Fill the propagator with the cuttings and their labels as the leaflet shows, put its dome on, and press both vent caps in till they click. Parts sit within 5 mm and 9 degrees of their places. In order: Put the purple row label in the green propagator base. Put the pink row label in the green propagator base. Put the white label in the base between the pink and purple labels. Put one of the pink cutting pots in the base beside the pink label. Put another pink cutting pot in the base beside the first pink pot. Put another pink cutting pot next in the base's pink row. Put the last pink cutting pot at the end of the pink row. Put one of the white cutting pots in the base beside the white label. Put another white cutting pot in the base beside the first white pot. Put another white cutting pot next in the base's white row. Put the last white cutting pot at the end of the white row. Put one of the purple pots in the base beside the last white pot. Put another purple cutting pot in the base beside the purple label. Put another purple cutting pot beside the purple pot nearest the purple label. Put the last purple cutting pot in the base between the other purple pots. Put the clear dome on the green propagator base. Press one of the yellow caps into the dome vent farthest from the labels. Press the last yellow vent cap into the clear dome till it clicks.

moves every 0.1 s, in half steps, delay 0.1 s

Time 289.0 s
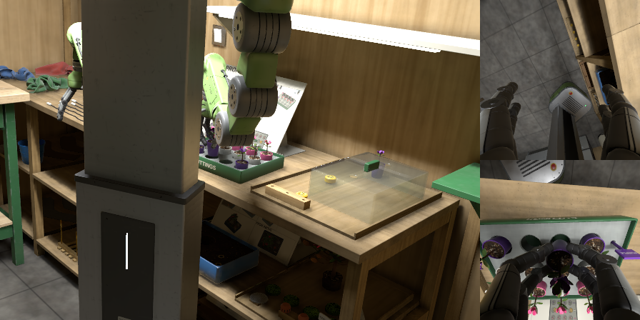C520 R488643677508599510425500566019t519483646i518518646m482518646r482481646e503609601 L380629680504600501593496536126t518574647i518426647m482426647r482574647e412592616

R500506498
R498508498i501484494m501486495r501515495
R498510498i501484494m501486495r501515495
R500510498i501484494m501486495r501515495
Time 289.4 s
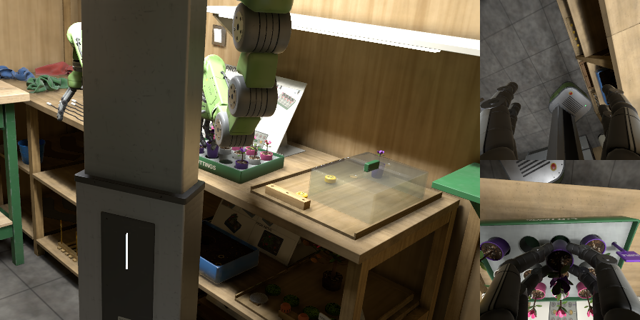C520 R488644677509599510425500566019t519483646i518518646m482518646r482481646e503610601 L380629680504600501593496536126t518574647i518426647m482426647r482574647e412592616

R500510498i501484494m501486495r501515495
R502510498i501484494m501486495r501515495
R500510498i501484494m501486495r501515495
R502510498i501484494m501486495r501515495
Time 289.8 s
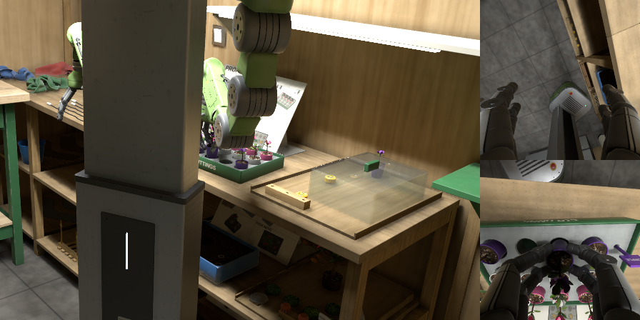C520 R488647677508599510425500566019t519483646i518518646m482518646r482481646e503611600 L380629680504600501593496536126t518574647i518426647m482426647r482574647e412592616

R500510498i501484494m501486495r501515495
R500510498i501484494m501486495r501515495
R500510498i501484494m501486495r501515495
R502510496i501484494m501486495r501515495
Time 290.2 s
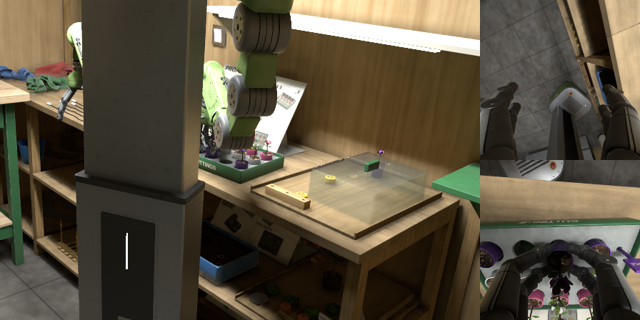C520 R488649678509599510425500566019t519483646i518518646m482518646r482481646e503611600 L380629680504600501593496536126t518574647i518426647m482426647r482574647e412592616

R502510498i501484494m501486495r501515495
R502510498i502484494m502486495r502515495
R500510498i502484494m502486495r502515495
R500510498i502484494m502486495r502515495
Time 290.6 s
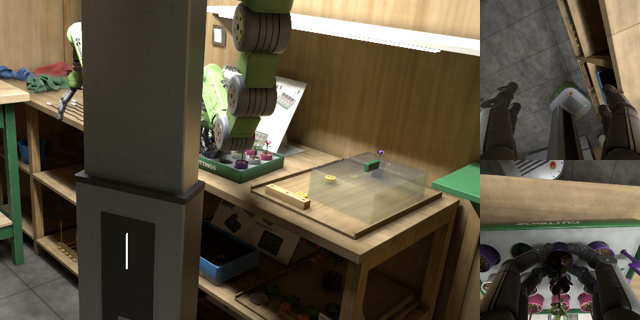C520 R488651677508599510425500566019t519483646i518517646m482518646r482481646e503612599 L380629680504600501593496536126t518574647i518426647m482426647r482574647e412592616

R502498498t498510496i502485494m502487495r502515495
Ri502485494m502487495r502515495
Ri502485494m502487495r502515495
Ri502485494m502486495r502515495
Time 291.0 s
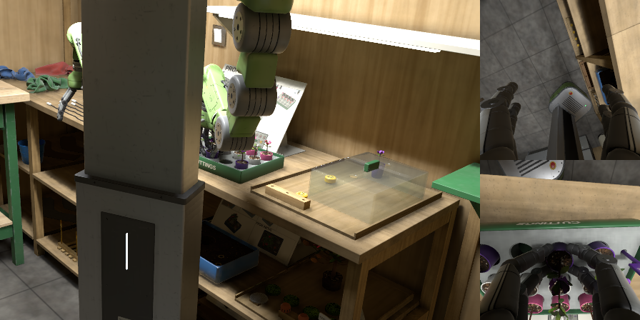C520 R488652678508599510425500566019t519482646i518517646m482518646r482481646e503612600 L380629680504600501593496536126t518574647i518426647m482426647r482574647e412592616

Ri502485495m502487495r502515495
Ri502485495m502487495r502515495
R500498498t499506498i501491497m501492497r501509497
Rt500501500i500498500m500498500r500502500
Rt500499500i500501500m500501500r500499500
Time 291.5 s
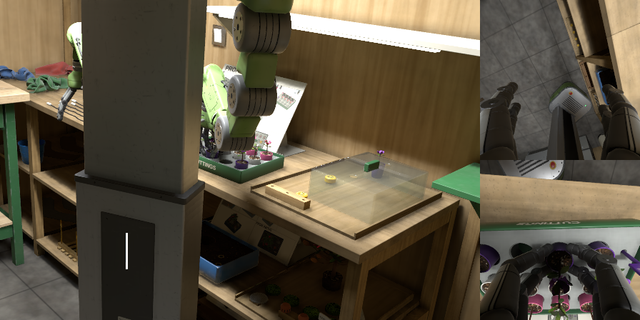C520 R488651677508599510425500566019t519482646i518517646m482518646r482481646e503612599 L380629680504600501593496536126t518574647i518426647m482426647r482574647e412592616

Rt500499500i500501500m500501500r500499500
Rt500498500i500502500m500502500r500498500
Rt500498500i500503500m500503500r500498500
Rt499494500i500508500m500506500r500495500
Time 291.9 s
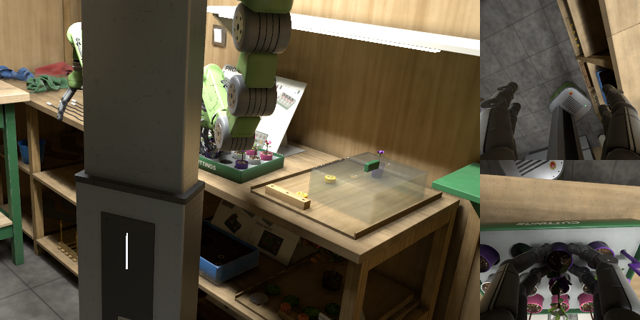C520 R487651678508599510425500566023t519480646i518519646m482520646r482478647e503612599 L380629680504600501593496536126t518574647i518426647m482426647r482574647e412592616

Rt499493500i500509500m500507500r500494500
Rt500496500i500506500m500504500r500496500
Rt500499500i500502500r500499500
Rr500501500
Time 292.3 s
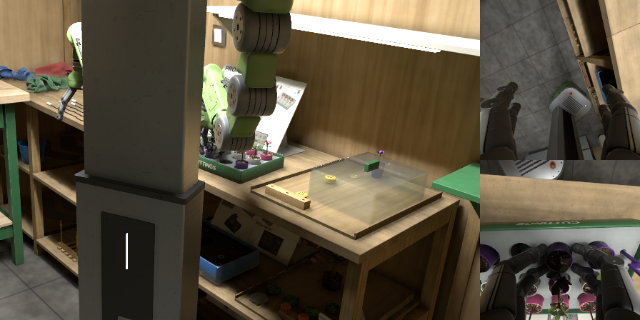C520 R487651678508599510425500566038t518473647i518527646m482526646r482473647e503612599 L380629680504600501593496536126t518574647i518426647m482426647r482574647e412592616

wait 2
R502486498
R502472498i500499500
R502454500
R502442500
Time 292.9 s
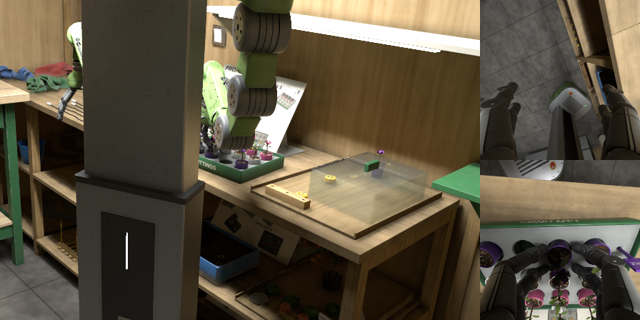C520 R488648678508599510425499566037t518473647i518527646m482526646r482473647e503611600 L380629680504600501593496536126t518574647i518426647m482426647r482574647e412592616

R508424500
R518420500
R550444497
R580474493
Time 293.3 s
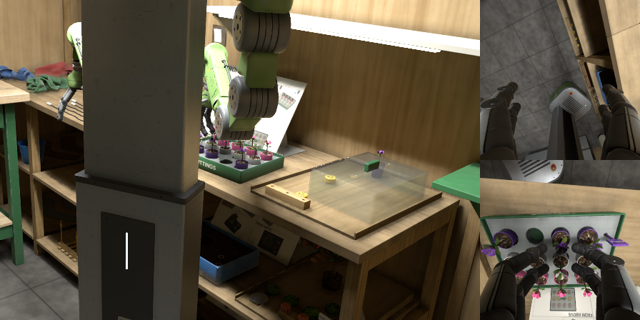C520 R490633678508599511425499566037t518473647i518526646m482526646r482474647e503606603 L380629680504600501593496536126t518574647i518426647m482426647r482574647e412592616

R596494493
R596500493498502500500i500501500m500501500r500499500
R596502493498504500500
R596502491t500499500
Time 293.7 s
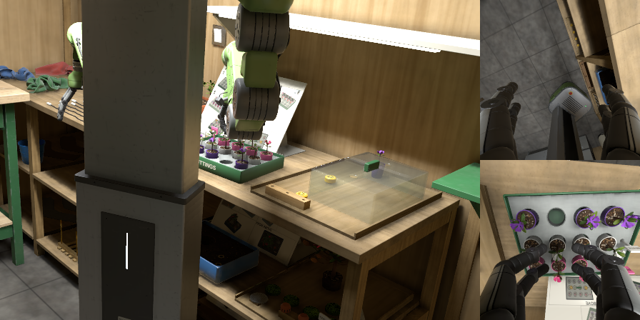C520 R509632677508599510425499566037t518473647i518526646m482527646r482473647e509604601 L381629680504600501593496536126t518574647i518426647m482426647r482574647e412592616

R596500491500504498500i500501500
R594500491500504498500i500501500m500501500r500499500
R594500493
R596500493500504500500t500499500i500501500
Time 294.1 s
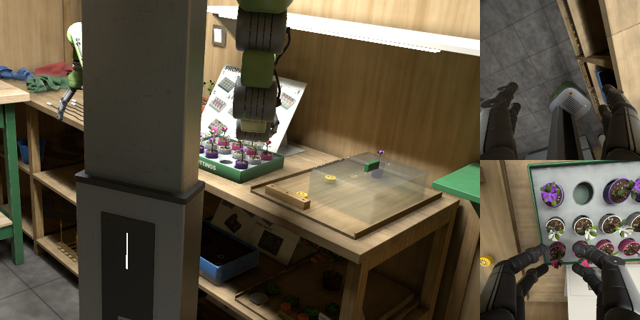C520 R529632676508599509427499568039t518472647i518527646m482528646r482472647e516604600 L380629680504600501593496536126t518574647i518426647m482426647r482574647e412592616

R598498493
R600498495500504498500i500501500m500501500r500499500
R598498495498504498500
R596498493
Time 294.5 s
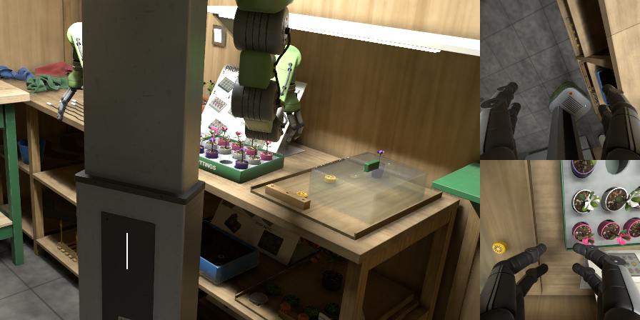C520 R549632675508599509429500570041t518472647i518528646m482528646r482472647e523604602 L381629680504600501593496536126t518574647i518426647m482426647r482574647e412592616

R596496493500504500500
R596498493
R594498495500504498500
R594500495500504498500
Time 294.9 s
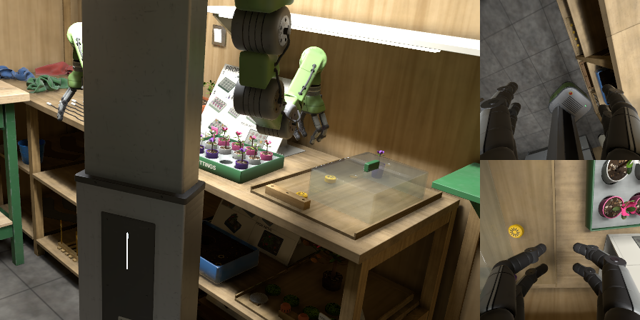C520 R569632674507599508430500572041t518472647i518528646m482529646r482471647e531602605 L381629680504600501593496536126t518574647i518426647m482426647r482574647e412592616

R596500495
R596498495502504500500
R594496493
R592496493500504500500
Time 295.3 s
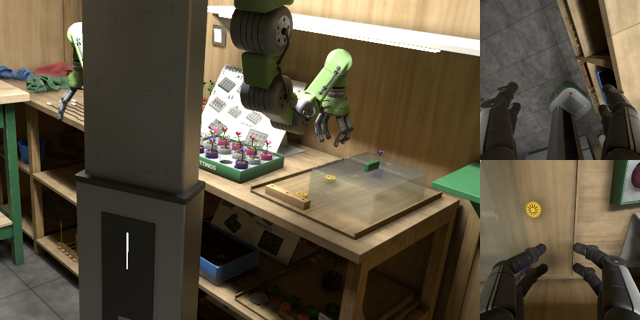C520 R589632674507599508432499573041t518472647i518529646m482529646r482471647e541598608 L381629680504600501593496536126t518574647i518426647m482426647r482574647e412592616

R592498493
R594498493500502498500
R594498491
R592496489
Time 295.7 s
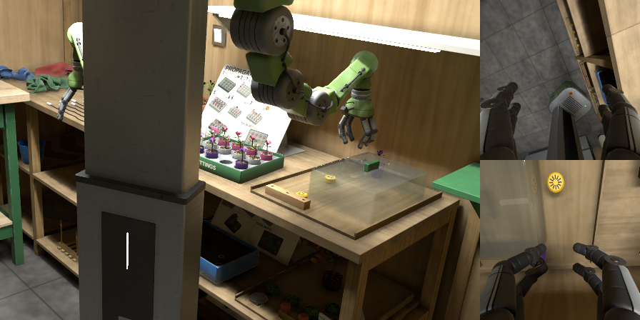C520 R608632673507600506433500574041t518472647i518529646m482529646r482471647e552592612 L381629680504600501593496536126t518574647i518426647m482426647r482574647e412592616

R580496489
R566498491
R546504494
R530508496
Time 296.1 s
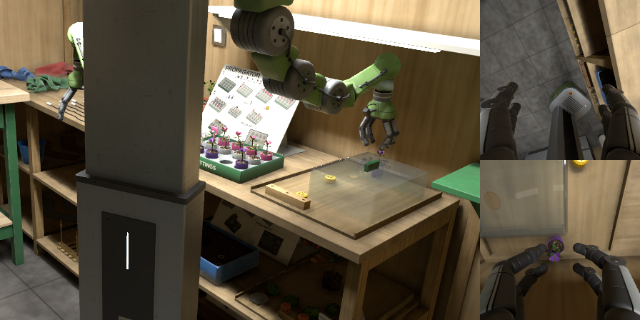C520 R624632671507600506433500575041t518471647i518529646m482529646r482471647e563584614 L381629680504600501593496536126t518574647i518426647m482426647r482574647e412592616

R514508500
Re498468498
R498498498
hold
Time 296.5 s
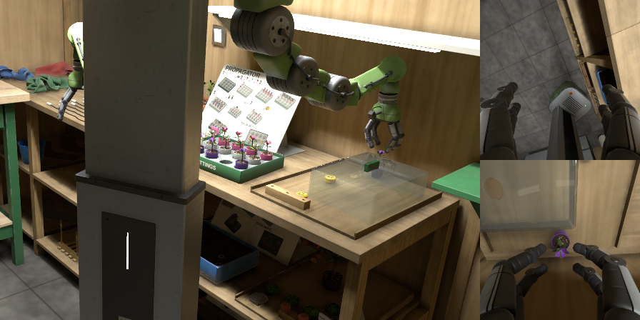C520 R628634671508599507433500574041t518471647i518529646m482529646r482471647e566581614 L381629680503600501593497536126t518574647i518426647m482426647r482574647e412592616

R498498498
R498504500
R500510500
R500518500
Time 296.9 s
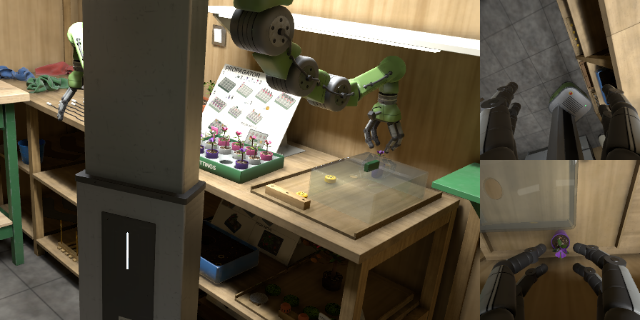C520 R627634671508599507433500575041t518471647i518529646m482529646r482471647e565582614 L381629680503600501593496536126t518574647i518426647m482426647r482574647e412592616

R500524502502502500500
R500530502
R500536500
R498538498
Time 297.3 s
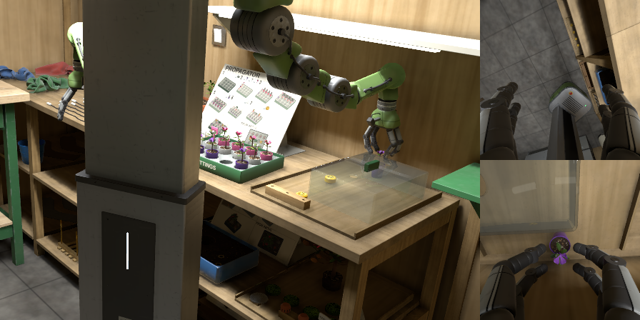C520 R628640672508599507434500575041t518471647i518529646m482529646r482471647e566582614 L381629680503600501593497536126t518574647i518426647m482426647r482574647e412592616

R496538498
R496532498
R498526498
R498520498
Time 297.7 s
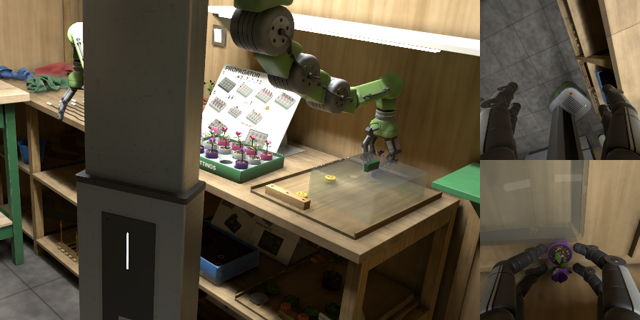C520 R628648672508599507434500575041t518471647i518529646m482529646r482471647e565583614 L381629680503600501593497536126t518574647i518426647m482426647r482574647e412592616

R498512500
R498506498
hold
hold
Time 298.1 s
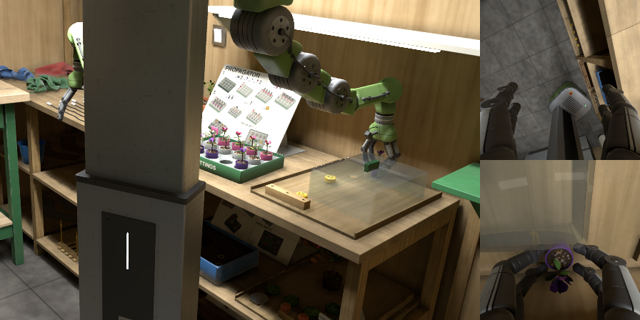C520 R628651672508599507434500575041t518471647i518529646m482529646r482471647e565583614 L381629680503600501593497536126t518574647i518426647m482426647r482574647e412592616

hold
Rt500503500i500498500m500497500r500503500
Rt500508500i500492500m500492500r500509500
Rt500512500i500488500m500488500r500512500
Rt500512500i500488500m500488500r500512500
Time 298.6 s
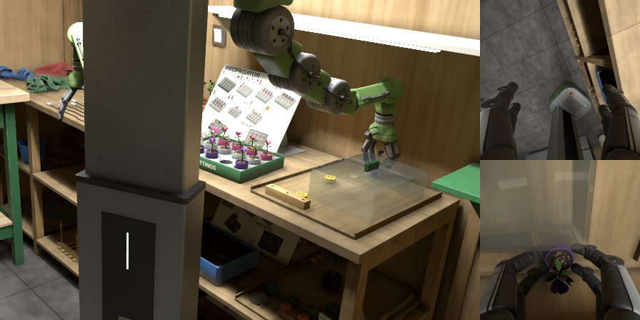C520 R628651672508599508434500575031t518477647i518524647m482524647r482476647e565584614 L381629680503600501593497536126t518574647i518426647m482426647r482574647e412592616

Rt500500499i500499499m500499499r500502499
Rt500502497i500494497m500495497r500505497
Rt500506496i500490495m500491495r500508495
Ri500491497m500492497r500508497
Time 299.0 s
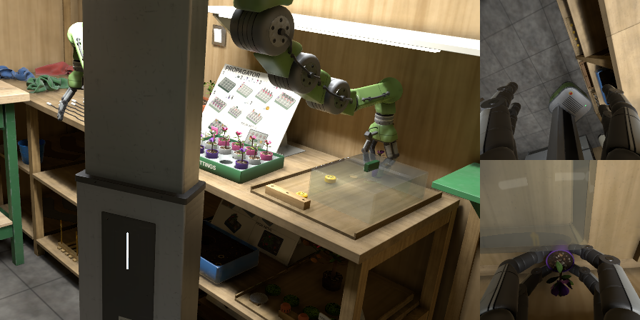C520 R628651672508599507434500575024t519480646i518520646m482520646r482481646e565584614 L381629680503600501593497536126t518574647i518426647m482426647r482574647e412592616

hold
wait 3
R496496500
hold
R496496498
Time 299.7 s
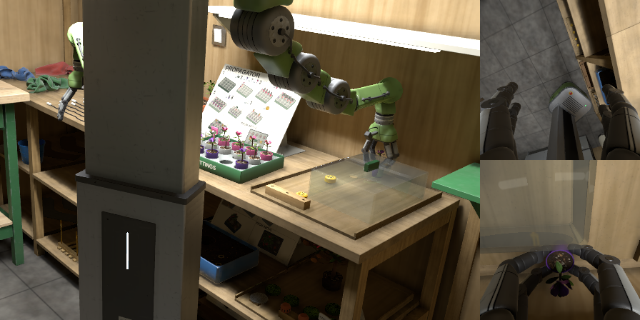C520 R628651672508599508434500575023t519480645i518520646m482519645r482481645e565584614 L381629680503600501593497536126t518574647i518426647m482426647r482574647e412592616

hold
hold
R498484498
R498472498
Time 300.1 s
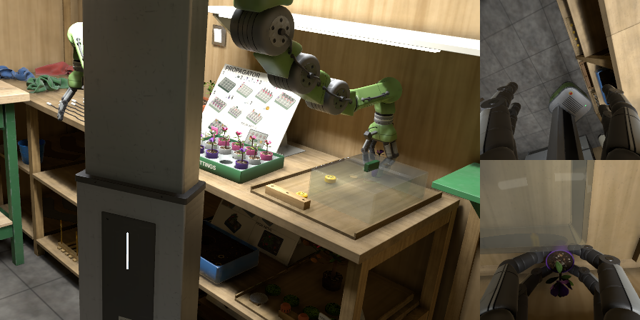C520 R627651672508599507434500575023t519480645i518520646m482519645r482481645e565584614 L381629680503600501593497536126t518574647i518426647m482426647r482574647e412592616

R498454498
R498442496
R500426498
R496418500t500507498i500490497m500491498r500510497
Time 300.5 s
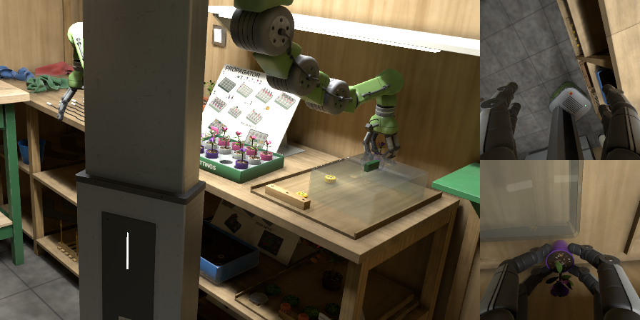C520 R627643672508599508434500575023t519480645i518520646m482519645r482482645e565584614 L381629680503600501593497536126t518574647i518426647m482426647r482574647e412592616

R474426498t500508497i500488496m500490497r500511496
R448446495t500509497i500487495m500489496r500512496
R424472495r500511496
R412488495500498500500
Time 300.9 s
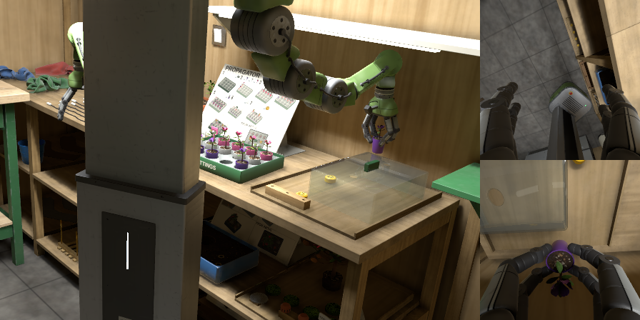C520 R623629672509599508434500575023t519481645i518520646m482518645r482482645e562584613 L381629680503600501593497536126t518574647i518426647m482426647r482574647e412592616

R404498495498496500500
R404500495498496502500
R404500495498496502500
R404502495
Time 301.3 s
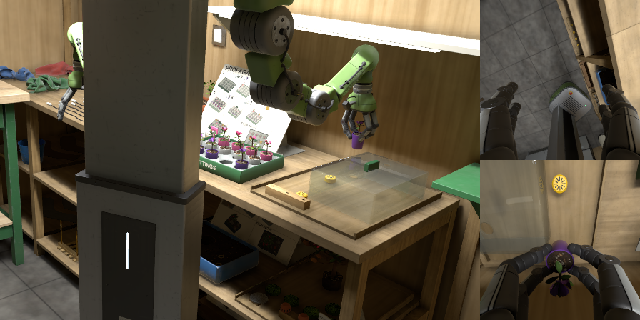C520 R604627671509599508433500574023t519481645i518519645m482518645r482483645e551593610 L381629680503600501593497536126t518574647i518426647m482426647r482574647e412592616

R404502495498496502500
R404502493498496502500
R406502493500496502500
R408502495500496502500
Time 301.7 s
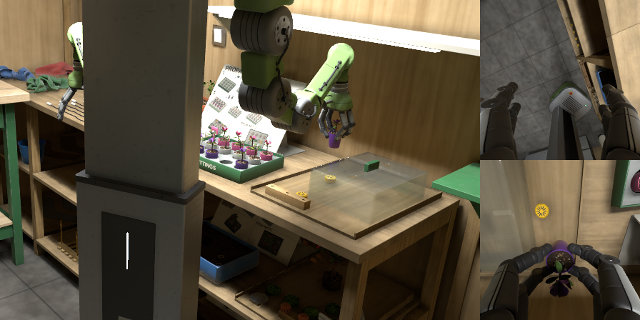C520 R585627670509599508431500572022t519481645i518519645m482517645r482483645e540598606 L381629680503600501593497536126t518574647i518426647m482426647r482574647e412592616

R408500497498496502500
R408500497498496502500
R406500497498496502500m501491497
R406498497500496502500
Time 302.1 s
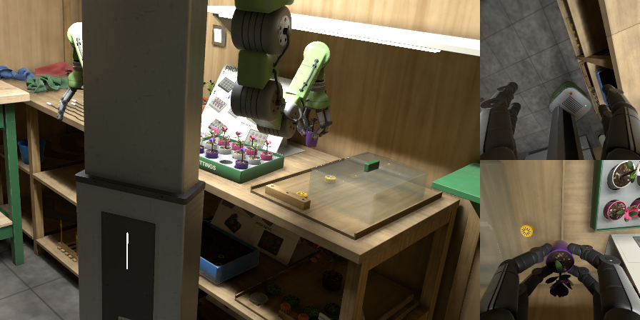C520 R566627669508599508429500571022t519481645i518519645m482517645r482483645e530600601 L381629680503600501593497536126t518574647i518426647m482426647r482574647e412592616

R408498495500496502500
R410498495500496502500
R410500495498496502500
R408500495498496500500
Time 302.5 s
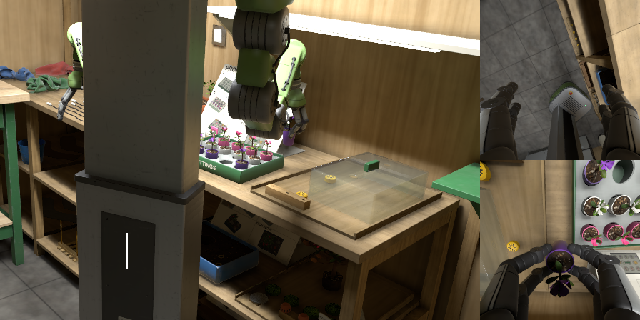C520 R547627669508599509427500569022t519481645i518519645m482517645r482483645e522601597 L380629680504600501593497536126t518574647i518426647m482426647r482574647e412592616

R408500493500496500500
R410500491500496502500t499505499i501492498m501496500r501505499
R410502493t499506498i501490497m501495499r501507498
R408502495500498502500t499505498i501492497m501496499r501505498
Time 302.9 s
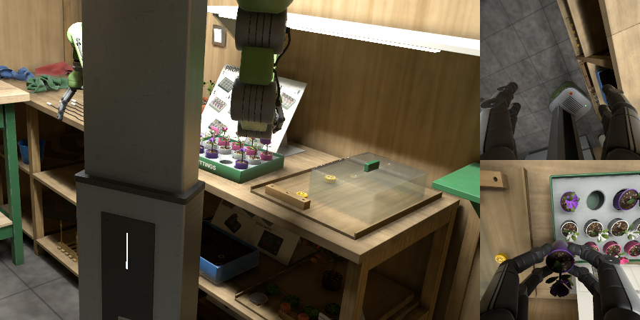C520 R528627668508599509425500567023t519481645i518520645m482518645r482483645e516600593 L380629680504600501593496536126t518574647i518426647m482426647r482574647e412592616

R408500497t499507498i501490497m501494498r501507498
R414502495t499505498i501492497m501495498r501505498
R424522495t499506498i501491497m501494498r501506498
R438544493t500507497i501489496m501493497r501508497
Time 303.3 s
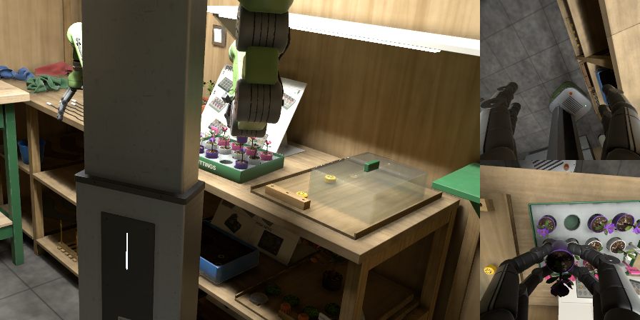C520 R509628668508599508425500566023t518481646i518520646m482518645r482482645e511599592 L380629680504600501593496536126t518574647i518426647m482426647r482574647e412592616

R460556496t500506498i501491497m501495498r501506498
R480556498t500507498i501489497m501493498r501508498
R494548498t499508497i501487495m501491497r501509497
R498536496t499509497i501487495m501491497r501510497
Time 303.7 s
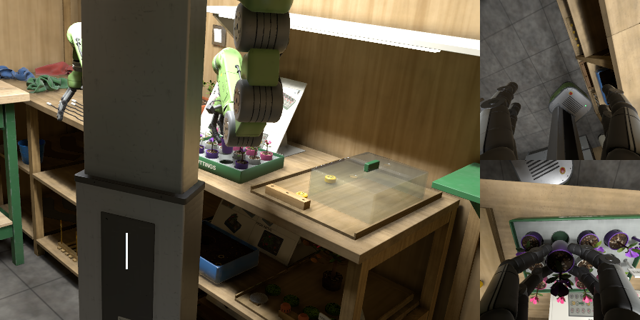C520 R500638667508599508425500566023t519481645i518520645m482518645r482483645e508607592 L380629680504600501593496536126t518574647i518426647m482426647r482574647e412592616

R500518496t499507497i501489496m501493498r501508497
Rt499505498i501492497m501496499r501505498e502460486
R500498498i501492497m501496499r501505498
Ri501492498m501496499r501505499
